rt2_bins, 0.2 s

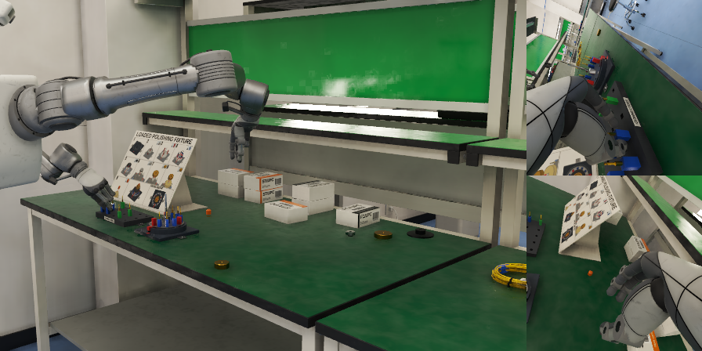R 661 -396 242, -5 8 -100, 75 66 2, 40, tips 14 23 134, 26 79 135, 7 79 135, -11 43 71. L 562 75 43, 45 -23 -86, 32 94 -9, 10, tips 15 -32 134, 17 -70 135, 7 -47 80, -11 -43 71. Base. Camera -944 -1372 515, 86 47 -18, 48 -88 0

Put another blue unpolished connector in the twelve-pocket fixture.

0 128 128 128 128 128 128 156 128 128 128 128 128 128 128 128 128 128 128 128 128 128 128 128 128 128 246 128 125 128 128 130 128 128 128 128 128 128 128 128 128 128
